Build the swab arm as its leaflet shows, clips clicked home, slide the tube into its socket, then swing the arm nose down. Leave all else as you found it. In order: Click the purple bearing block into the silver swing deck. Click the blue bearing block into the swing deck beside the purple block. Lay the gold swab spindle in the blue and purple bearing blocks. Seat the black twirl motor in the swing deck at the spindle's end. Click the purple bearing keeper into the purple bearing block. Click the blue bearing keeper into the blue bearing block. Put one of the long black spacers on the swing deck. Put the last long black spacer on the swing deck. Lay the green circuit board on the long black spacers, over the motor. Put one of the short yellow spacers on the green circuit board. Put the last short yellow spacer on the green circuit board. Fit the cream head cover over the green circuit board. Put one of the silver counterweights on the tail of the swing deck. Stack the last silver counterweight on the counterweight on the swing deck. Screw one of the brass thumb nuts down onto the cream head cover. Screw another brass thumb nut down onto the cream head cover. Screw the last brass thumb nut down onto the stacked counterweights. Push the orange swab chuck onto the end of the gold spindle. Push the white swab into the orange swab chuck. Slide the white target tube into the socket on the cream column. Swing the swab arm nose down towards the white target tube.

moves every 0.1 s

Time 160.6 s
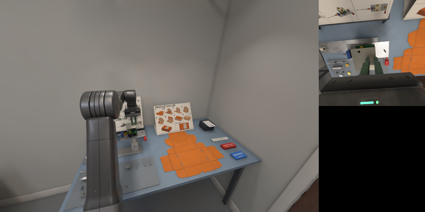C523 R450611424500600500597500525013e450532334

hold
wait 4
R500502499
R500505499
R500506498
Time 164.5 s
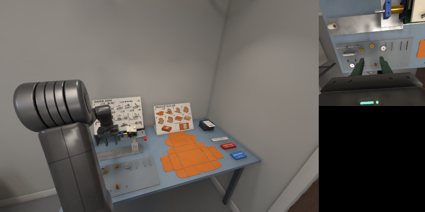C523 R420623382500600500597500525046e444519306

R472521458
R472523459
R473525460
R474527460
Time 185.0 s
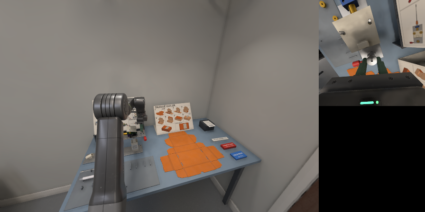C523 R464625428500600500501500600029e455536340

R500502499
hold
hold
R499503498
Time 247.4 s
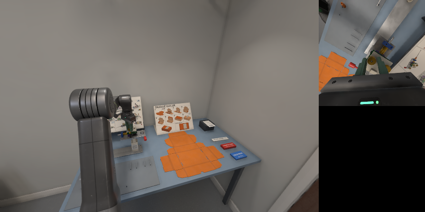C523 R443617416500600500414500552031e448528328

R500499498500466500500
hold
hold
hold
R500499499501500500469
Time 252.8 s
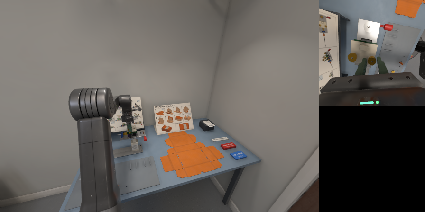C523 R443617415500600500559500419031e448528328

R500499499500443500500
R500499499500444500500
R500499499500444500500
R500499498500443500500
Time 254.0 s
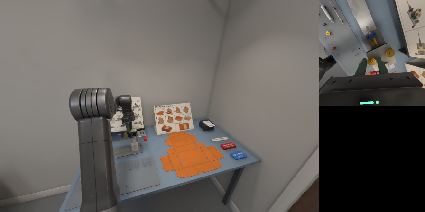C523 R443617416499600500501500600031e448528328

R500499498500443500500
R500499498500443500500
R500499499501444500500
R500499499501444500500
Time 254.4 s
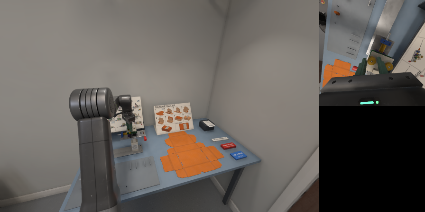C523 R443617416500600500427500568031e448528328

R500499498500447500500
R500499498500466500500
hold
hold
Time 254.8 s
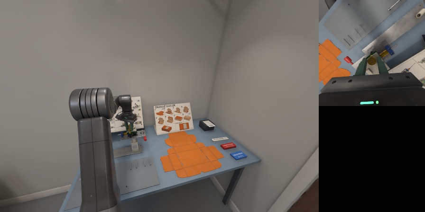C523 R443617415500600500406500534031e448528328

R500499499
R500499499500500500469
hold
hold
hold
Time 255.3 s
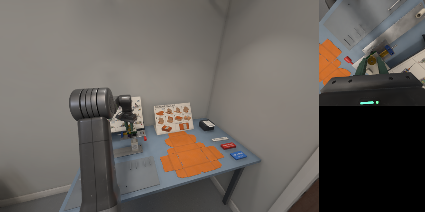C523 R443617415500600500406500534030e448528328

hold
hold
R500499499500504500500
R500499499500523500500
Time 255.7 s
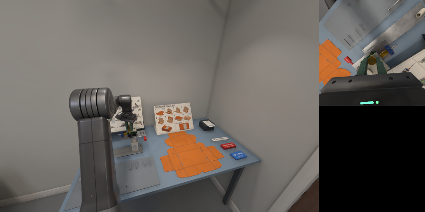C523 R443617415500600500407500536025e448528328

R500499499500544500500
R500499499500554500500
R500499499500556500500
R500499499500557500500
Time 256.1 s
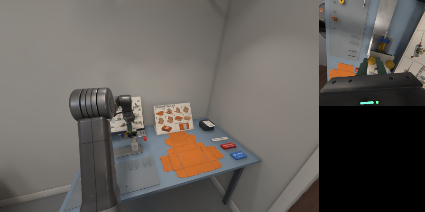C523 R443617416499600500453500588025e448528328

R500499499500557500500
R500499499500557500500
R500499499500557500500
R500499499500556500500
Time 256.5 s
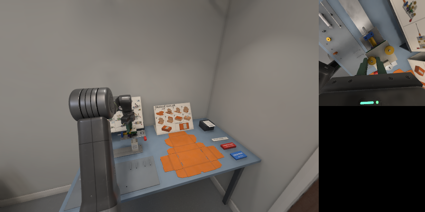C523 R443617415500600500535500594025e448528328

R500499499499556500500
R500499499499557500500
R500499499500557500500
R500499499500556500500
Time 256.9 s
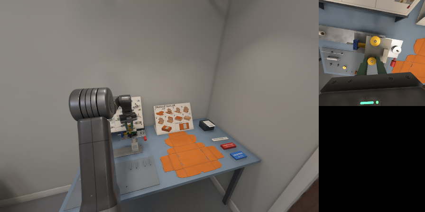C523 R443617415500600500593500537025e448528328

R500499499500556500500
R500499499500557500500
R500499499500557500500
R500499499500557500500
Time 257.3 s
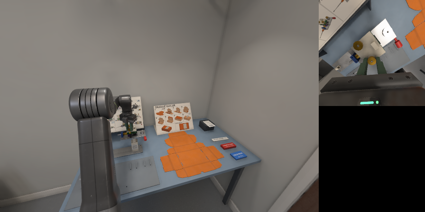C523 R443617415500600500590500457025e448528328

R500499499500557500500
R500499499500556500500
R500499499500556500500
R500499499500557500500
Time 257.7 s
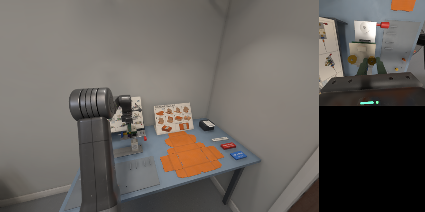C523 R443617415500600500529500404025e448528328

R500499499500557500500
R500499499500556500500
R500499499500556500500
R500499499500557500500
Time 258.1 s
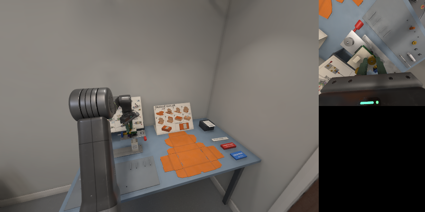C523 R443617415500600500448500414025e448528328

R500499499500553500500
R500499499500534500500
hold
hold
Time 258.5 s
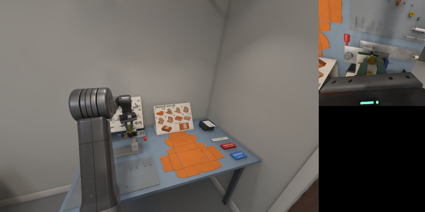C523 R443617416500600500413500451025e448528328

hold
R500499499500500500510
R500499499500500500506
hold
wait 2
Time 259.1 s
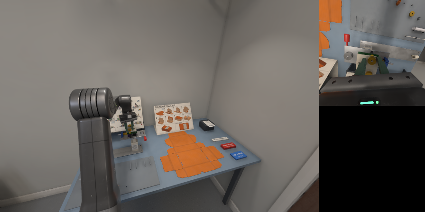C523 R443617416500600500413500451031e448528328

hold
R500499498500488500500
R500499498500465500500
R500499498500449500500
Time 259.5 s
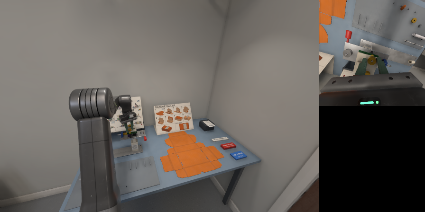C523 R443617416500600500427500432031e448528328

R500499498500444500500
R500499499500444500500
R500499499500444500500
R500499499500443500500
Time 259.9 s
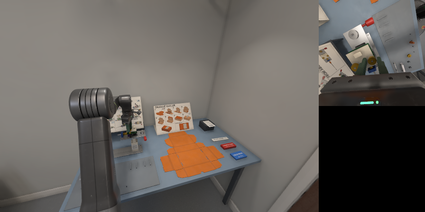C523 R443617416500600500500500400031e448528328

R500499498500443500500
R500499498500444500500
R500499498500444500500
R500499499500443500500
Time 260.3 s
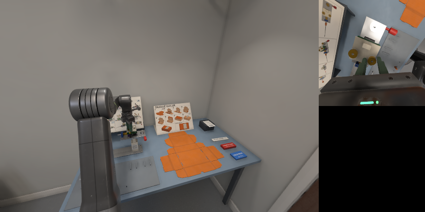C523 R443617415500600500574500433031e448528328

R500499499500443500500
R500499499500444500500
R500499498500444500500
R500499498500443500500
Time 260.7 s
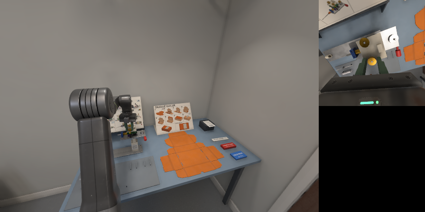C523 R443617415500600500600500510031e448528328

R500499499500443500500
R500499499500444500500
R500500499500444500500
R500499498501443500500
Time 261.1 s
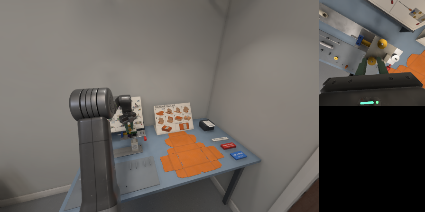C523 R443617416500600500560500580031e448528328

R500499498501443500500
R500499498500444500500
R500499499500444500500
R500499499500443500500
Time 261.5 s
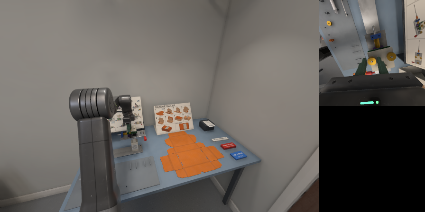C523 R443617415500600500481500598031e448528328

R500499499500443500500
R500499499500443500500
R500499499501444500500
R500499498501456500500
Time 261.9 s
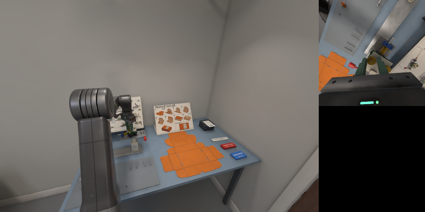C523 R443617416500600500414500551031e448528328

R500499498500478500500
hold
hold
hold
R500499498500500500469
